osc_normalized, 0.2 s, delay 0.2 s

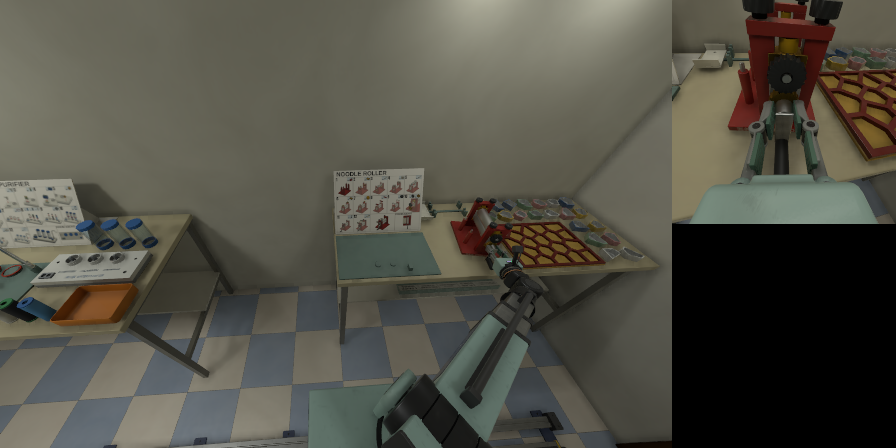R 589 -523 72, 95 -21 -23, -19 -98 11, 23. Base. Camera 37 164 791, 72 -5 -69, -6 -100 0

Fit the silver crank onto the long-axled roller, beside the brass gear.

[0.013, -0.007, 0.006, 0.000, 0.000, 0.000, 0.80, 0.000, 0.000, 0.000]
